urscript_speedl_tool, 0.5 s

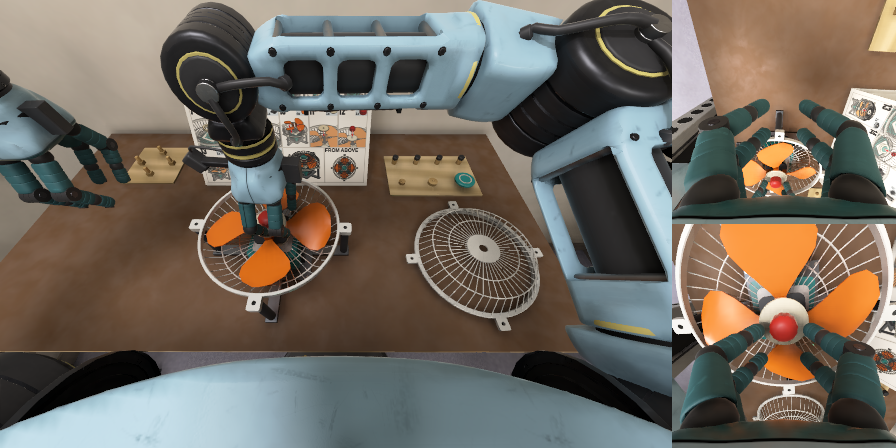R -97 307 211, 0 100 0, 9 0 100, 39, tips 18 -28 131, 19 28 131, -19 27 131, -19 -27 131. L -347 248 222, 0 100 0, -4 0 100, 30, tips 18 23 131, 19 -23 131, -19 -23 131, -19 23 131. Base. Head 0 57. Camera 444, 0 84 54, 100 0 0

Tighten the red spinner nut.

speedl(in_tool([0.012, 0.028, 0.001, -0.01, -0.01, -1.68]), a=5) # right
rq_move(209) # right
set_thumb([0.000, 0.024, 0.000]) # right
set_index([0.000, -0.023, 0.000]) # right
set_middle([0.000, -0.023, 0.000]) # right
set_ring([0.000, 0.022, 0.000]) # right
speedl(in_tool([0.000, 0.000, 0.000, 0.00, 0.00, 0.00]), a=5) # left
rq_move(187) # left
set_thumb([0.000, 0.000, 0.000]) # left
set_index([0.000, 0.000, 0.000]) # left
set_middle([0.000, 0.000, 0.000]) # left
set_ring([0.000, 0.000, 0.000]) # left
set_base([0.000, 0.000, 0.000])
set_head([0.00, 0.00])
